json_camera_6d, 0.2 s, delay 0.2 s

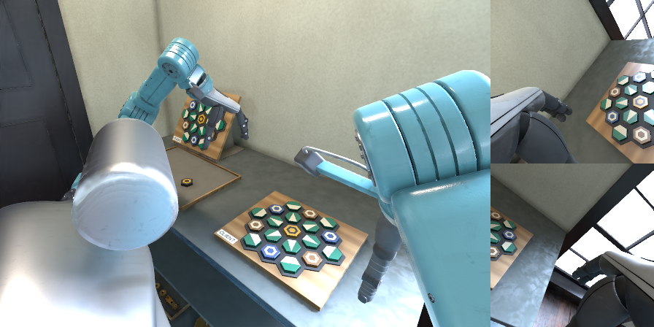R 183 128 317, -3 89 46, 83 -24 51, 96, tips 15 -12 123, 21 106 124, 4 106 125. L -50 -64 680, -3 88 47, -83 24 -50, 96, tips 16 12 123, 21 -106 124, 4 -106 126. Base. Camera 550, 3 -89 -46
{"right": {"position": [0.183, 0.128, 0.317], "rotation": [-0.562, -0.396, 0.727, 0.827, -0.239, 0.509], "gripper": 0.096, "thumb": [0.015, -0.012, 0.123], "index": [0.021, 0.106, 0.124], "middle": [0.004, 0.106, 0.125]}, "left": {"position": [-0.050, -0.064, 0.680], "rotation": [0.555, 0.400, -0.730, -0.832, 0.240, -0.501], "gripper": 0.096, "thumb": [0.016, 0.012, 0.123], "index": [0.021, -0.106, 0.124], "middle": [0.004, -0.106, 0.126]}, "base": [0.000, 0.000, 0.000]}

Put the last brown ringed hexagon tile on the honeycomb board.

{"done": true}
